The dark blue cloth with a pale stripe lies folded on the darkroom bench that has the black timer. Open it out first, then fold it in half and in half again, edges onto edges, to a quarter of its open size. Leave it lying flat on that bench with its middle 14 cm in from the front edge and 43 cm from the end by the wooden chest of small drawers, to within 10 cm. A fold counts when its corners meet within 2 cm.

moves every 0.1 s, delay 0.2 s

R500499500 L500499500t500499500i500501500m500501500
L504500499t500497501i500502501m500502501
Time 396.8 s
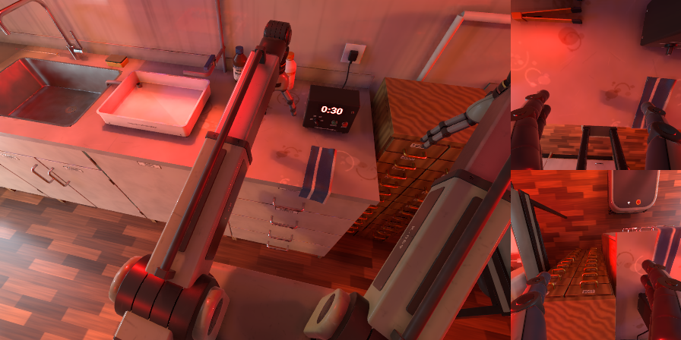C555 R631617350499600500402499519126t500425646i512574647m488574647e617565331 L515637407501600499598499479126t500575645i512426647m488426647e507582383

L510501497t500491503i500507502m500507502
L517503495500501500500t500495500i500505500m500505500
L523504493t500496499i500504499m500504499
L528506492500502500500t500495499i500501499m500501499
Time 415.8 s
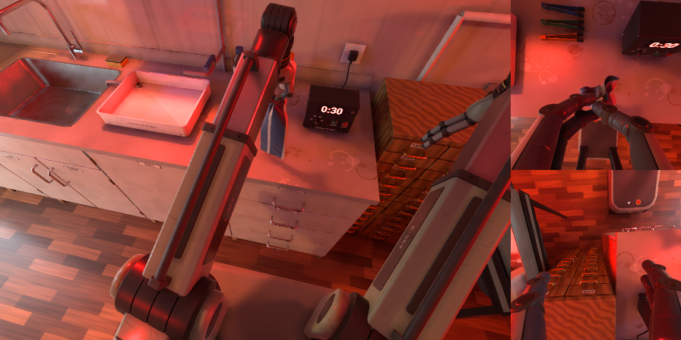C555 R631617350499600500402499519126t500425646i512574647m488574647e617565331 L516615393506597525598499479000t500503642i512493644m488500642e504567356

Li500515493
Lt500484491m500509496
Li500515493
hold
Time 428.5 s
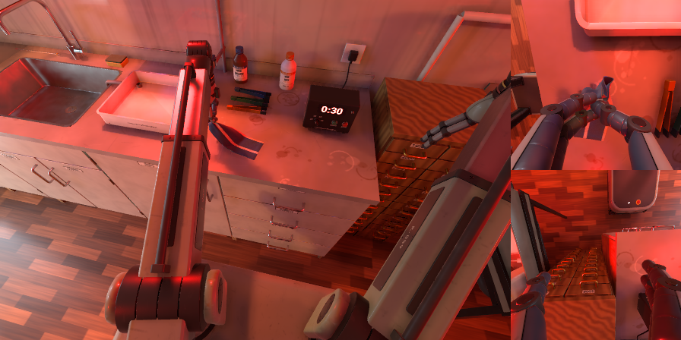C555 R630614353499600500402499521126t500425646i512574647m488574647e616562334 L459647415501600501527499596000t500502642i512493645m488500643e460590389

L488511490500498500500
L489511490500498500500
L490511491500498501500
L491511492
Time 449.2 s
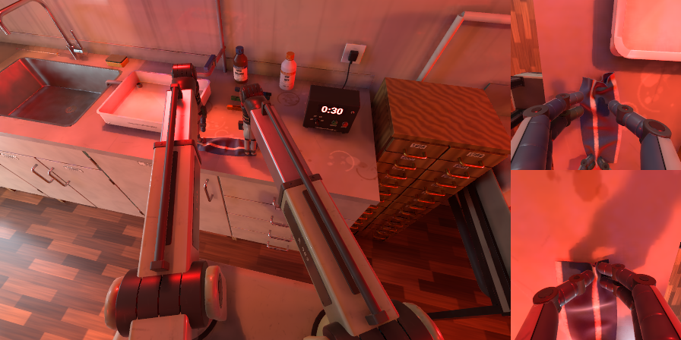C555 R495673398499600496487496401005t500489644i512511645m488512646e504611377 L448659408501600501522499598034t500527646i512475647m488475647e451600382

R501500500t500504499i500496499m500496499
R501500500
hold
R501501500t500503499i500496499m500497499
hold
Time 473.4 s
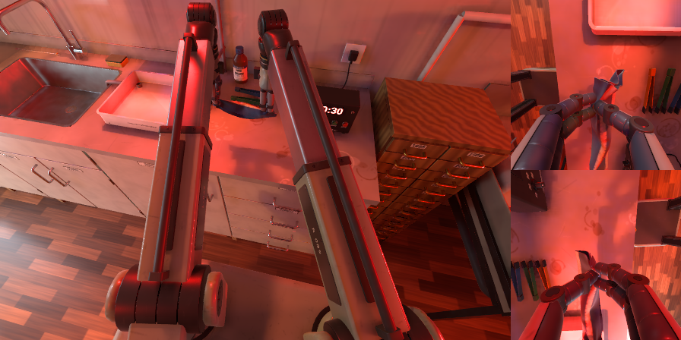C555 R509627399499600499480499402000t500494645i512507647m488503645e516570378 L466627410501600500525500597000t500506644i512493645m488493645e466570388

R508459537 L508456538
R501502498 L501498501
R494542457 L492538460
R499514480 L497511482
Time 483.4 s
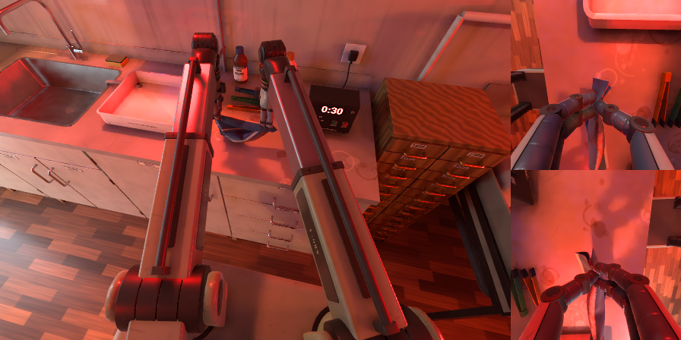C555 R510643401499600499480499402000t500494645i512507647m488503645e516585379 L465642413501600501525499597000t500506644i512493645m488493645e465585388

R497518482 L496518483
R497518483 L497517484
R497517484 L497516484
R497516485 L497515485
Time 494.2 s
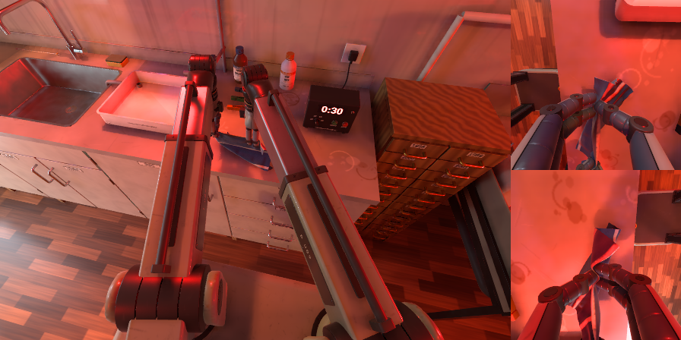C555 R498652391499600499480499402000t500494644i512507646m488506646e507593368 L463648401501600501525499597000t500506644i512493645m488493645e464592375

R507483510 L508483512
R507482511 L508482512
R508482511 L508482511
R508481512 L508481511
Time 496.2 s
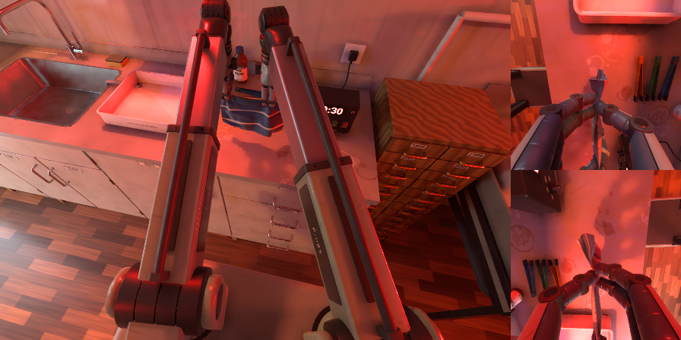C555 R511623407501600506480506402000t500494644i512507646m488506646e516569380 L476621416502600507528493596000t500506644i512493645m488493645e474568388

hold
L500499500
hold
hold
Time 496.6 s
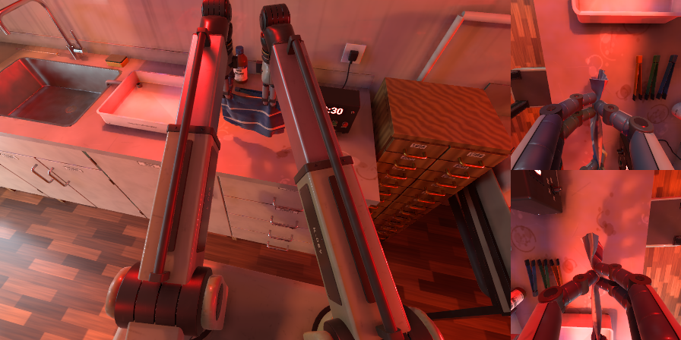C555 R511623407501600506480506402000t500494644i512507646m488506646e516568380 L477620416502600507529493596000t500506644i512493645m488493645e474568388

hold
hold
hold
hold
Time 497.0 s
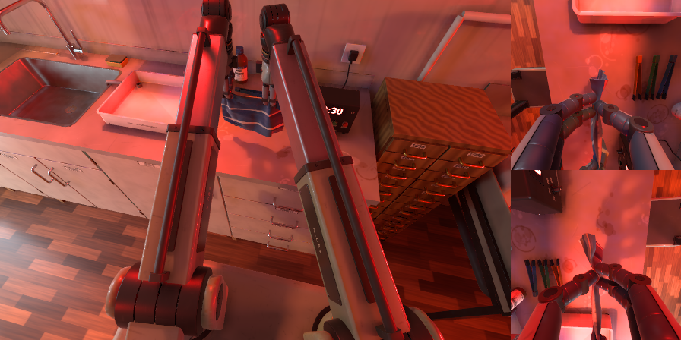C555 R511623407501600506480506402000t500494644i512507646m488506646e516568380 L477620416502600507529493596000t500506644i512493645m488493645e474568388

hold
hold
hold
hold
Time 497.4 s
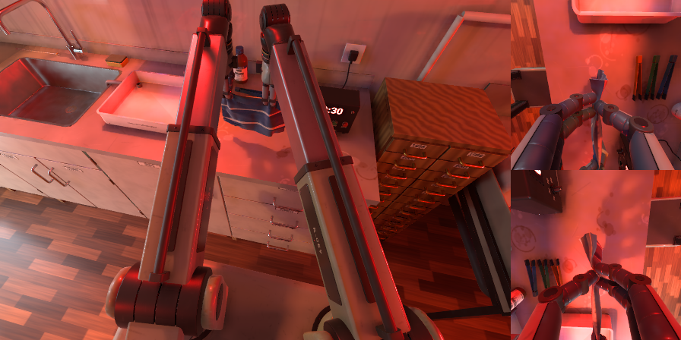C555 R511623407501600506480506402000t500494644i512507646m488506646e516568380 L477620416502600507529493596000t500506644i512493645m488493645e474568388

hold
hold
hold
hold
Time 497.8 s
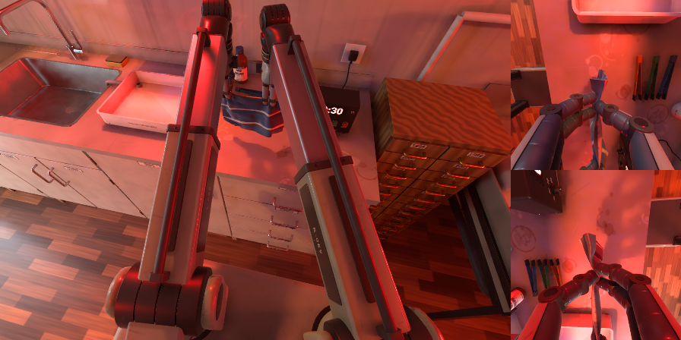C555 R511623407501600506480506402000t500494644i512507646m488506646e516568380 L477620416502600507529493596000t500506644i512493645m488493645e474568388

hold
hold
hold
hold
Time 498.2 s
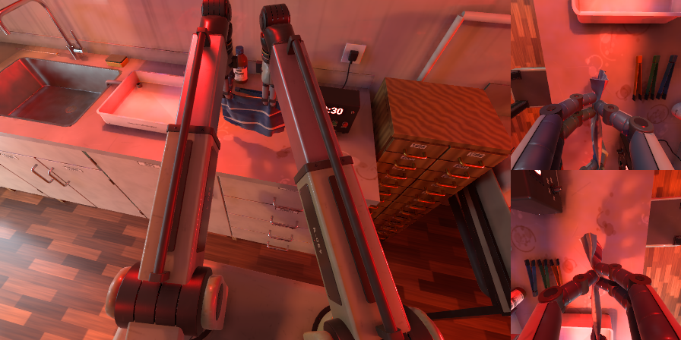C555 R511623407501600506480506402000t500494644i512507646m488506646e516568380 L477620416502600507529493596000t500506644i512493645m488493645e474568388

hold
hold
hold
hold
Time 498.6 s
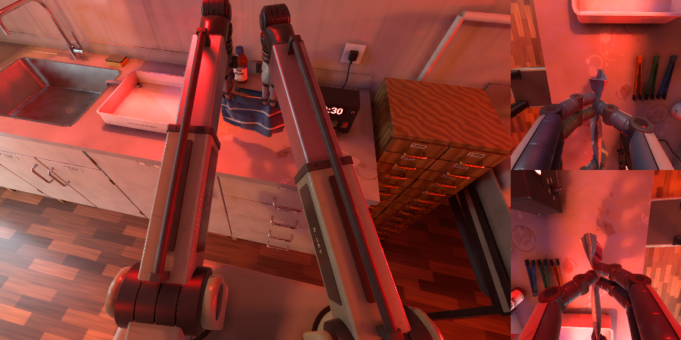C555 R511623407501600506480506402000t500494644i512507646m488506646e516568380 L477620416502600507529493596000t500506644i512493645m488493645e474568388

hold
hold
hold
hold
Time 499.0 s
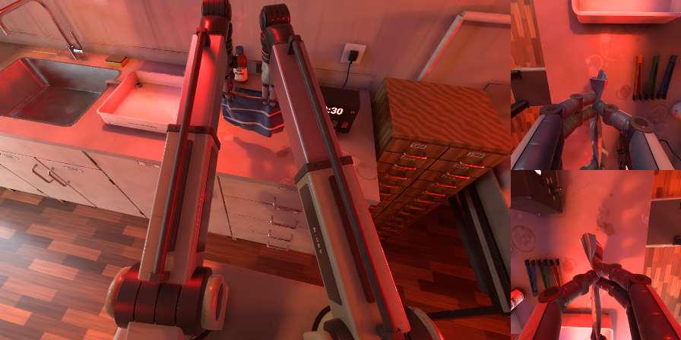C555 R511623407501600506480506402000t500494644i512507646m488506646e516568380 L477620416502600507529493596000t500506644i512493645m488493645e474568388

hold
R502499504501500500500 L501500504502500499500
R503499509502500500500 L502500508
R505500513503500500500 L502501511503500499500
R505500514503500499500 L503502513504500499500
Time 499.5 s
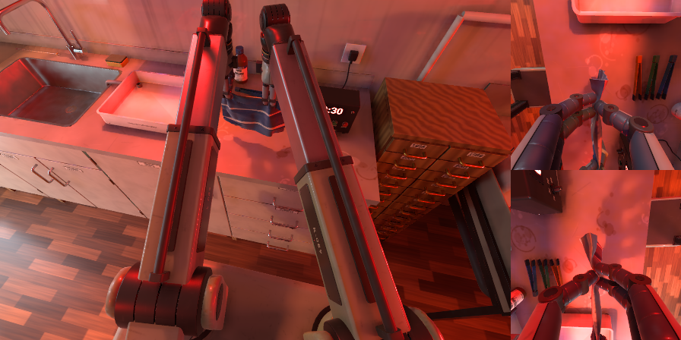C555 R511623408501600507480507402000t500494644i512507646m488506646e516568380 L477620417502600507529492596000t500506644i512493645m488493645e474568388

R505501514503500499500 L503503513504500499500
R504501513503500499500 L504504512504500499500
R504502513504500499500 L503504511504500500500
R504503512504500499500 L503505510505500499500
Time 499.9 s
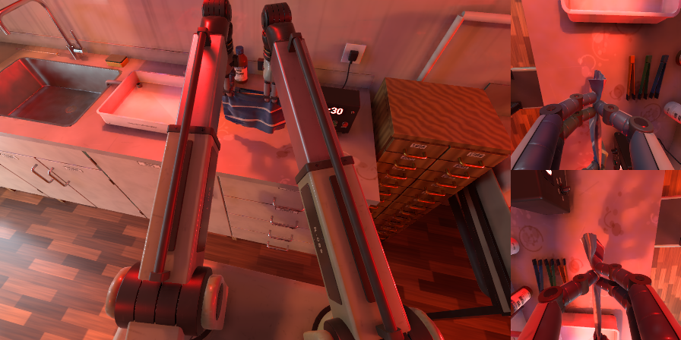C555 R513623412502600510480510403000t500494644i512507646m488506646e517568383 L477621421504599511528488595000t500506644i512493645m488493645e474569390

R504504510505500499500 L502505508505500499500
R503504509505500499500 L502506506505500499500
R503505506505500499500 L501507503504500499500
R502506504504500499500 L500508501
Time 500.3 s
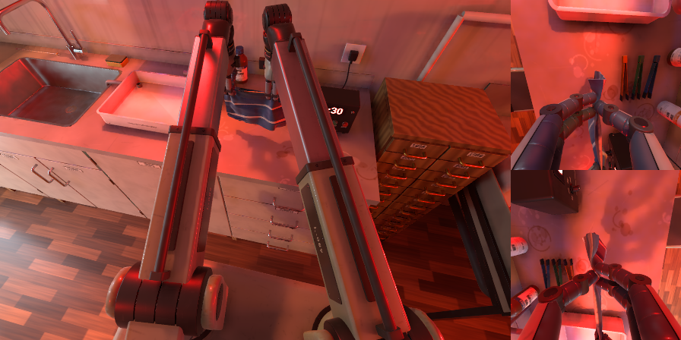C555 R514624417503599514480515403000t500494644i512507646m488506646e518570385 L478623425505598517528483594000t500506644i512493645m488493645e475571391

R501509501 L499510498
R500511499501500500500 L500512496500500500500
R500513496499500501500 L500515494499500501500
R500515495 L499517493498500501500
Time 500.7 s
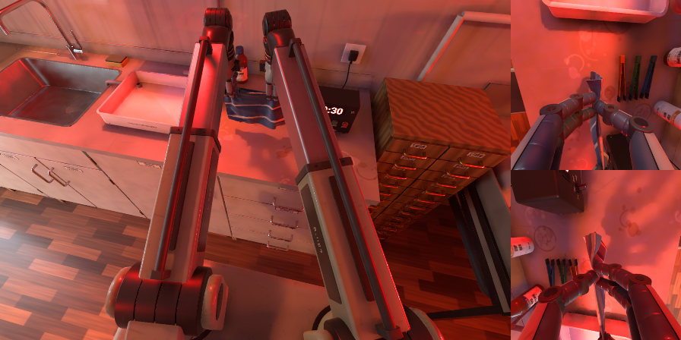C555 R515627419504598519480520404000t500494644i512507646m488506646e518573384 L478626426506598520528479594000t500506644i512493645m488493645e474574389

R500517493498500501500 L499517492
R500518492498500500500 L499516491498500500500
R499518491497500500500 L499515491497500501500
R498517490497500501500 L499514491496500501500
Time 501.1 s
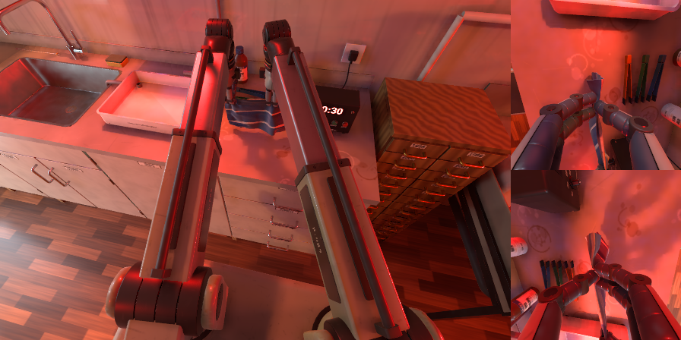C555 R514632418503598518480518404000t500494644i512507646m488506646e518577383 L478632424505598518528481594000t500506644i512493645m488493645e474579388

R498516490496500501500 L499514490495500501500
R498515489495500501500 L498514489494500501500
R497514488494500501500 L498514488494500501500
R497514487494500501500 L497513487495500501500
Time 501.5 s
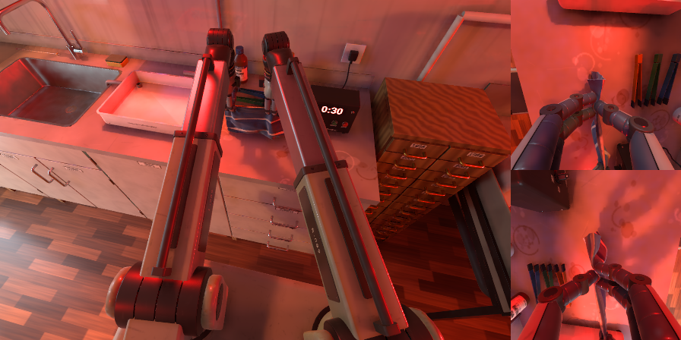C555 R514639414502599514480514403000t500494644i512507646m488506646e518583382 L478638421504599514528485595000t500506644i512493645m488493645e474583387

R498514486494500501500 L497513486495500502500
R498514486495500501500 L497513486495500502500
R498513487495500502500 L498513486495500501500
R498513487495500502500 L498512486495500501500
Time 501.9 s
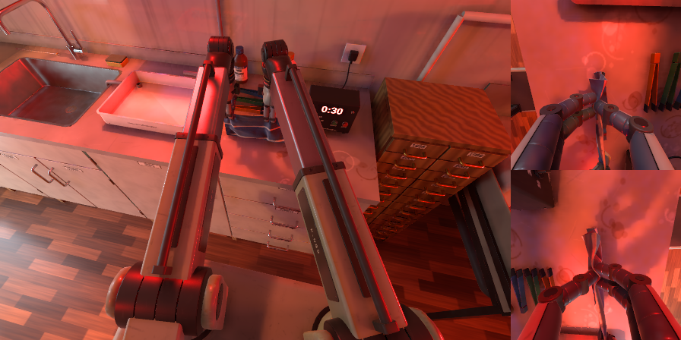C555 R513644410501600507480507402000t500494644i512507646m488506646e518587381 L477643416503600508529492595000t500506644i512493645m488493645e474587386

R498513487494500501500 L497512486494500501500
R497513487494500501500 L497511486494500501500
R496512486495500501500 L498511487495500501500
R497512486495500501500 L498511488495500501500
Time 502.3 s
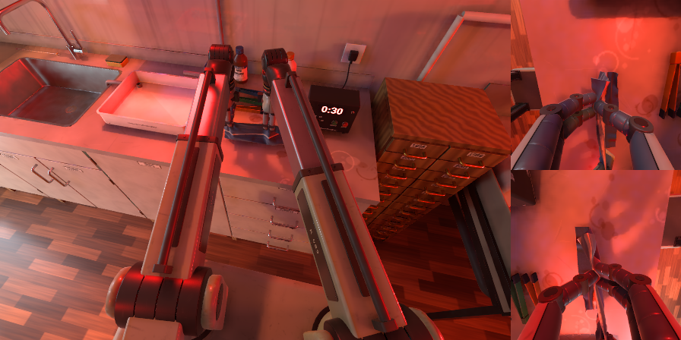C555 R512649405500600501480501402000t500494644i512507646m488506646e518591380 L476648411501600501529499596000t500506644i512493645m488493645e474591385

R498512486494500501500 L498511488494500502500
R498511487493500502500 L498511488493500502500
R498510488493500502500 L498510489493500502500
R497509488493500502500 L498509489493500502500
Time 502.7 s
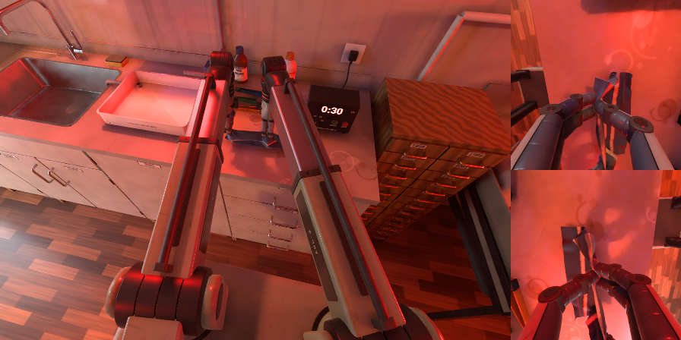C555 R511654400499600494480494402000t500494644i512507646m488506646e518595379 L475652406500600494529505596000t500506644i512493645m488493645e474595384

R497509488493500501500 L498509489493500501500
R497509488492500501500 L498508489493500501500
R498508488493500502500 L498508489493500501500
R498508489493500502500 L497508489493500502500
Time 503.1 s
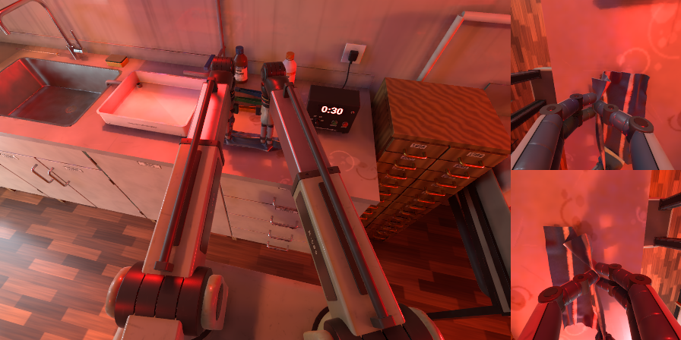C555 R510658396496599486480485403000t500494644i512507646m488506646e518599380 L474656402498599486528514595000t500506644i512493645m488493645e474598385

R499508489494500502500 L497507489494500502500
R498508489494500501500 L498507489494500501500
R498507490494500501500 L498507490494500501500
R498506490494500501500 L498507490495500501500
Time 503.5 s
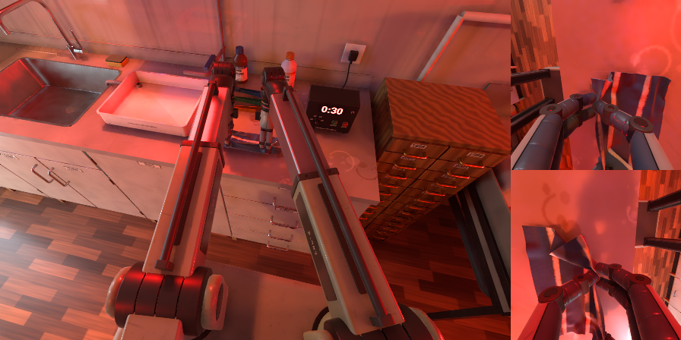C555 R509661391495597477481477405000t500494644i512507646m488506646e518602381 L473659398496597478528523593000t500506644i512493645m488493645e474602386

R498505491495500501500 L498506491495500501500
R499505492495500501500 L499505492496500501500
R499505492496500501500 L499505493496500501500
R499505493496500501500 L499504493496500501500
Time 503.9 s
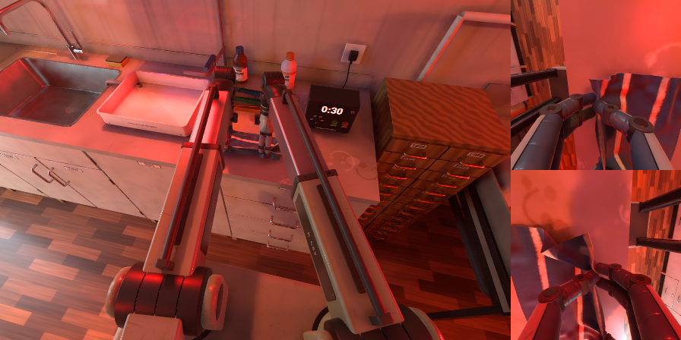C555 R508663388493595471481470407000t500494644i512507646m488506646e518605381 L472662395495596471528529592000t500506644i512493645m488493645e474605386

hold
hold
L500500499
hold
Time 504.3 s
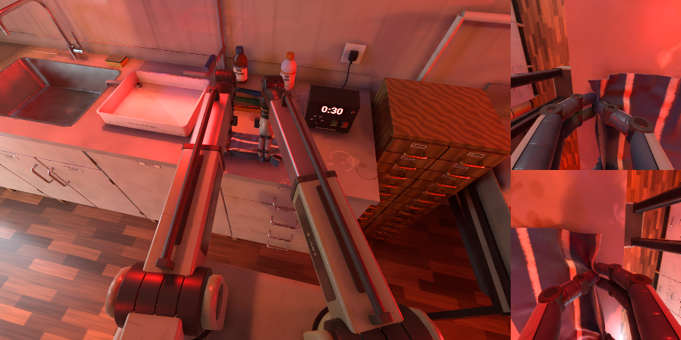C555 R507665385492594466481465408000t500494644i512507646m488506646e518608382 L472664392494594467527533590000t500506644i512493645m488493645e474607387

hold
L500499500
hold
R500501500501500500500 L500501500
R500504500 L501504501501500500500
R500507500502500500500 L501507501502500500500
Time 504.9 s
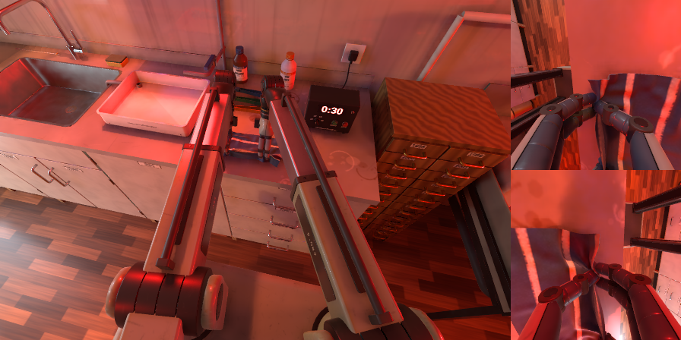C555 R507665385492594466481465408000t500494644i512507646m488506646e518608382 L472664392494594467527534590000t500506644i512493645m488493645e474607387

R501508500503500499500 L501509501503500500500
R501507500504500499500 L501508501504500499500
R501506501505500499500 L501507502505500499500m500504499
R501504502506500499500 L501505502506500499500
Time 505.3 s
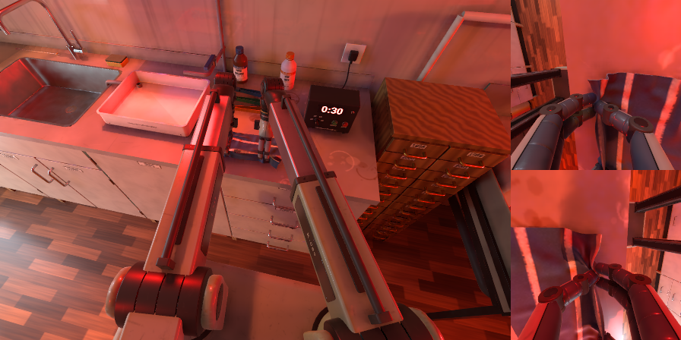C555 R507668385493594468481467407000t500494644i512507646m488506646e518609381 L472667393494595468527532591000t500506644i512493645m488493645e474609386

R501504504507500499500 L501504502507500498500
R501503505508500498500 L501503502507500498500t500496499i500504499
R501502506508500498500 L501502502508500498500
R501502505508500498500 L501501502508500498500
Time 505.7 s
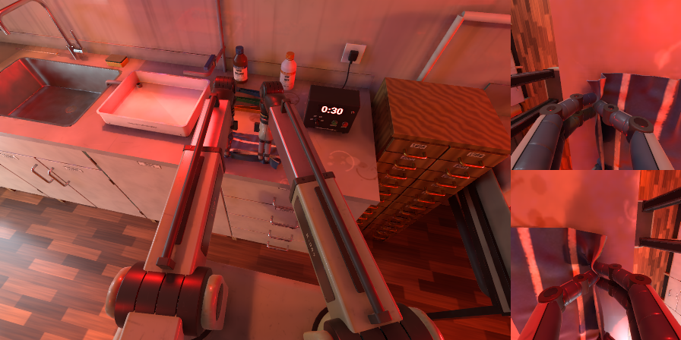C555 R508670386494596474481474405000t500494644i512507646m488506646e517610378 L472669394495597475528525593000t500506644i512493645m488493646e474610383

R501502504507500499500 L500501502508500499500t500496498
R501501503507500499500 L500501502507500499500m500504499
R501501502507500499500 L500502502507500499500i500505498
R501501502507500498500 L501502501507500498500
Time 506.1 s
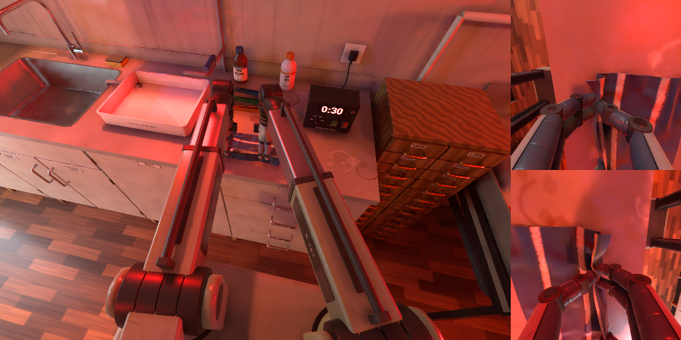C555 R508671388496599483480483403000t500494644i512507646m488506646e517610374 L472670395498599484528516595000t500506644i512493646m488493646e473610379

R501501501506500498500 L501502501506500498500m500504498
R501501501505500499500 L501501500505500499500
R501500500505500499500 L501500501505500499500t500495498
hold
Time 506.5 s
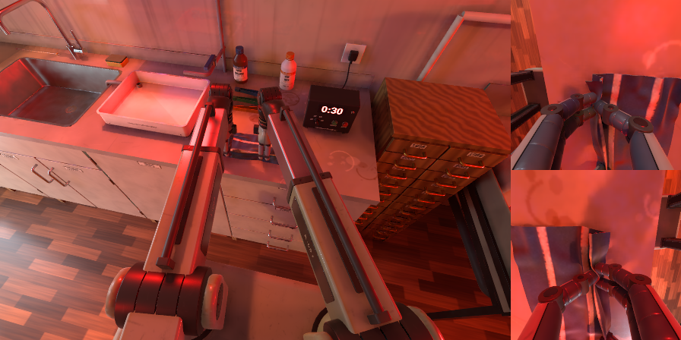C555 R508672390498600492480491402000t500494644i512507646m488506646e516610371 L472671395499600492529508596000t500506644i512493646m488494646e472610375

hold
L500499500501500500500
hold
hold
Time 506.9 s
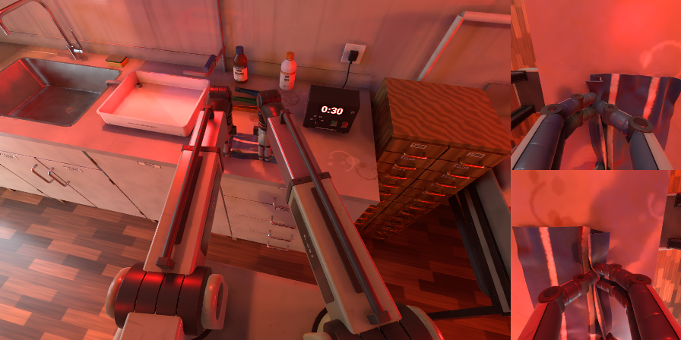C555 R508672390499600496480496402000t500494644i512507646m488506646e516610368 L473671396500600497529503596000t500506644i512493646m488493646e472610372

R500499498 L500499498
R499499497 L499499496
R499499496 L499498494
R499499495 L498498493
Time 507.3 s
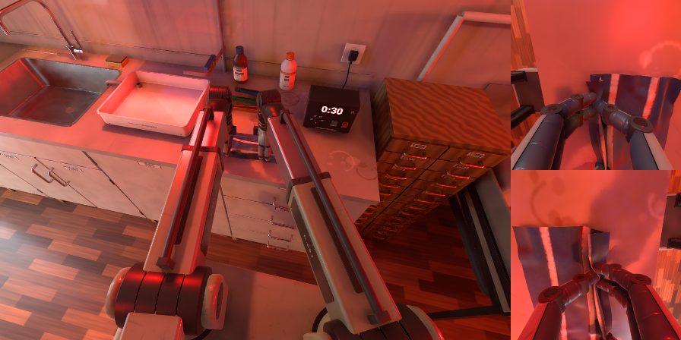C555 R508672390499600496480496402000t500494644i512507646m488506646e516610368 L472671396500600497529503596000t500506644i512493646m488493646e472610372

R499498493 L499498493
R499498492501500500500 L499498492
R499498492 L498499492
R499498492 L498499491
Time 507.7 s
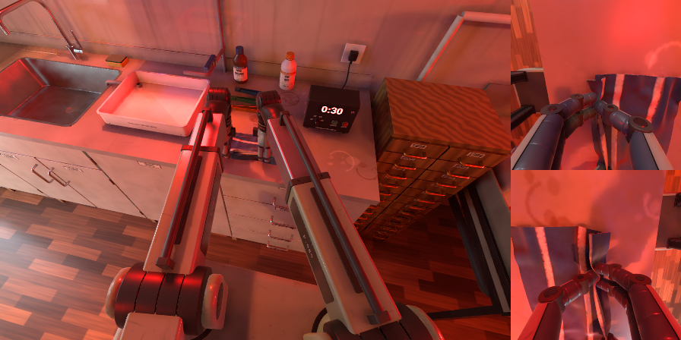C555 R508672388499600496480496402000t500494644i512507646m488506646e515610366 L472671394500600497529502596000t500506644i512493646m488493646e471610370

R499499492 L498500491
R499500492 L498500491
R499500493 L498500491
R499500493 L498500491
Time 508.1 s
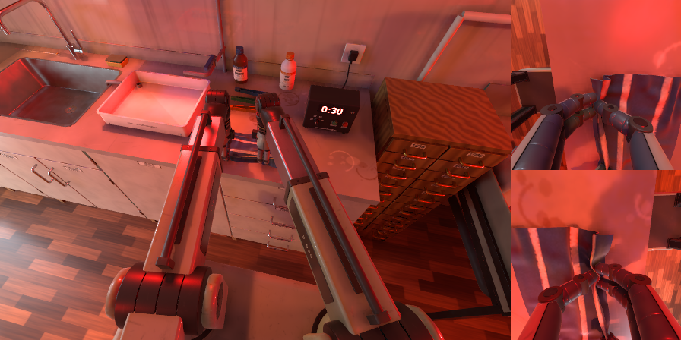C555 R507672385499600497480497402000t500494644i512507646m488506646e515610363 L471671391500600497529502596000t500506644i512493646m488493646e471610367

R500501493 L498500492
R500501494 L498500492
R500501495 L498500494
R500501496 L498500495
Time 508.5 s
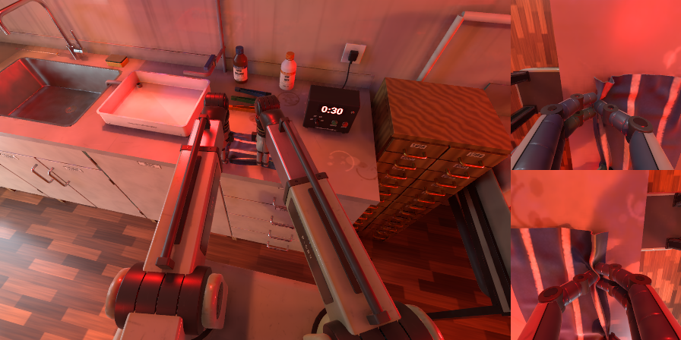C555 R507672383499600497480497402000t500494644i512507646m488507646e515610361 L471671388500600497529502596000t500506644i512493646m488493646e470610364

R500500497 L499500497
hold
hold
hold
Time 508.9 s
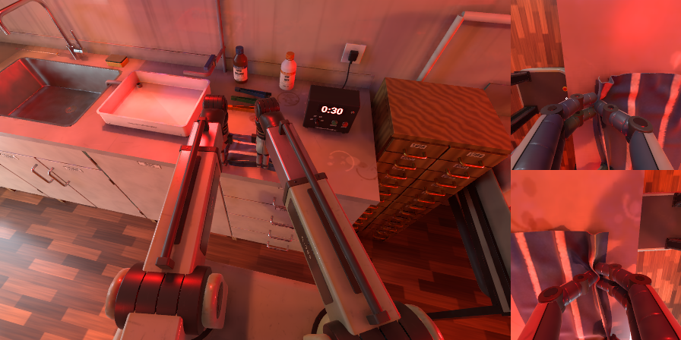C555 R507672381499600497480497402000t500494644i512507646m488507646e515611359 L470671386500600497529502596000t500506644i512493646m488494646e469610362

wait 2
R500501500 L501500500
R499502500 L502501500
R499503500
L501501500
R500501500
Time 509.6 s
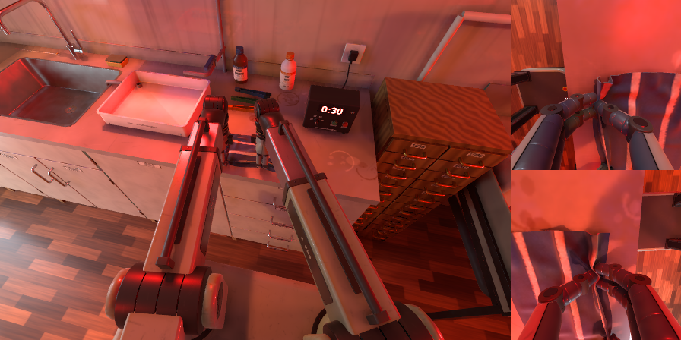C555 R506673381499600497480497402000t500494644i512507646m488507646e515611359 L470672386500600497529503596000t500506644i512493646m488494646e470611362

L501501500
hold
L501501500
hold
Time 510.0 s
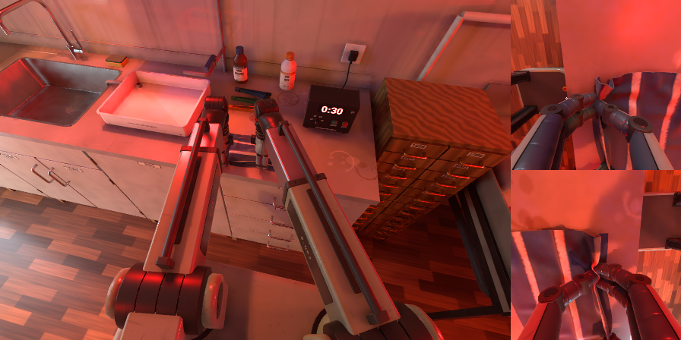C555 R506673381499600497480497402000t500494644i512507646m488507646e514611359 L470672386500600497529503596000t500506644i512493646m488494646e470611362

L500500500501500500500
R500499499t500503499i500497499m500498499 L500499499t500498499i500503499m500503499
R500499497t500498500i500501500m500502500 L500497498t500502500i500499500m500499500
R500498496t500491502i500507501m500508501 L500497497t500508501i500494501m500494501
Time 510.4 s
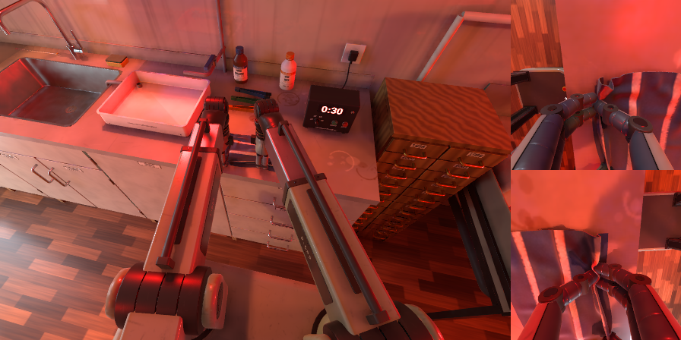C555 R506673381499600497480497402000t500494644i512507646m488507646e514611359 L470672386500600498529502596000t500506644i512493646m488493646e470611362

R499498496t500493502i500505501m500505501 L499497497t500507501i500495501m500495501
R499498496t500489501i500510501m500509501 L499498497t500509501i500492501m500492501
R499499496t500495500i500504500m500504500 L499498497t500504500i500496500m500496500
R499499495t500492500i500507500m500507500 L500499497t500505500i500494500m500494500
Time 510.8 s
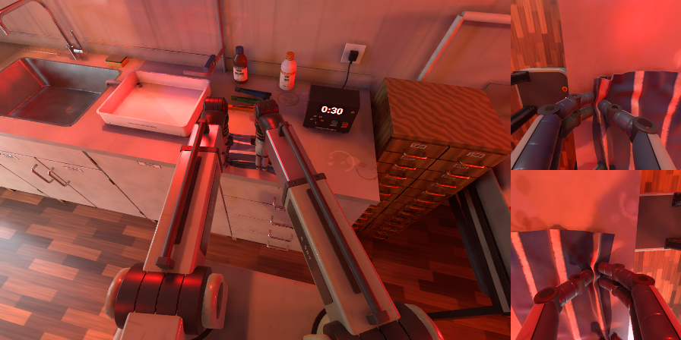C555 R506673380499600497480497402007t500487646i512512646m488512647e514611358 L470672385500600498529502596006t500512645i512489647m488489647e470611361

R499499495t500497500i500503500m500503500 L500499496
R500499495t500494500i500507500m500507500 L500500496t500505500i500495500m500495500
R500500496t500497500i500504500m500504500 L500499496
R500500496t500494500i500506500m500507500 L500499497t500504500i500496500m500496500
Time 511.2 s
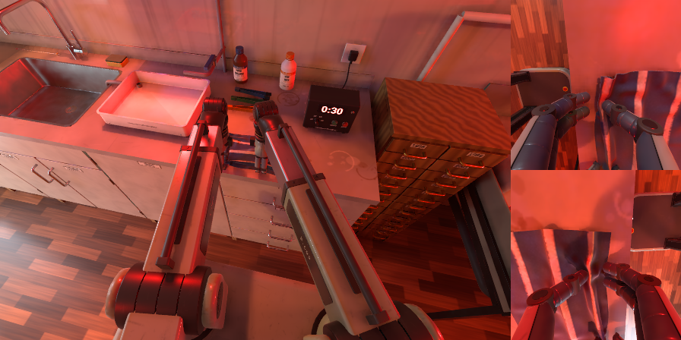C555 R506673378499600497480497402021t500480646i512518647m488518647e514611357 L470671384500600498529502596017t500518645i512483647m488483647e469611359

R499500496 L500499497
Rm500503500
Rt500498500
hold
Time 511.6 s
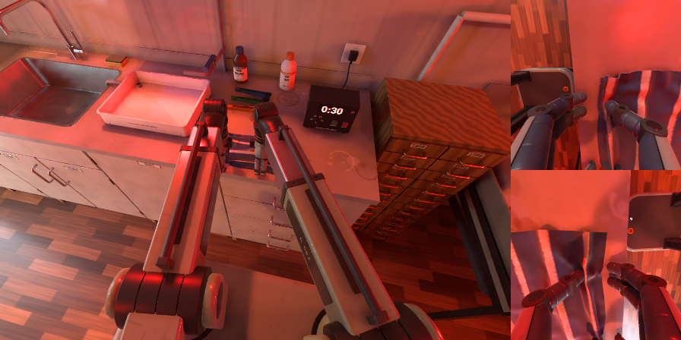C555 R505673377499600497480497402032t500475646i512524647m488525647e514611355 L470671383500600498529502596025t500522645i512479647m488479647e469611358

Rt500499500
Rt500499500
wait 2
R500496500 L499494500
R500493500t500499500i500501500m500501500 L499489500
R501489500 L499485500
R501488500 L500484501t500501500i500499500m500499500
